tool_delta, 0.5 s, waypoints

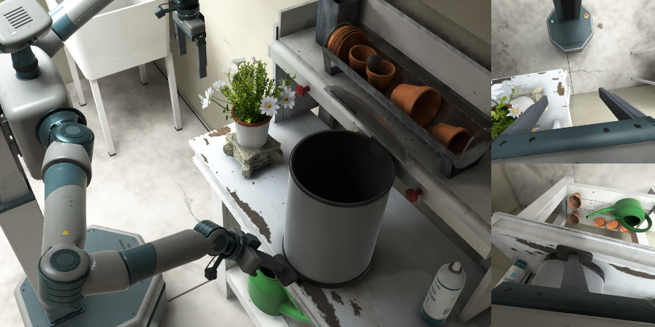R 84 1241 821, 66 73 18, -44 18 88, 0. L -170 1021 1428, 0 100 0, -51 0 86, 128. Camera 1280, 0 72 69, 100 0 0

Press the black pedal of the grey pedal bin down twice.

R511503513499503500501 L499499500500500500500
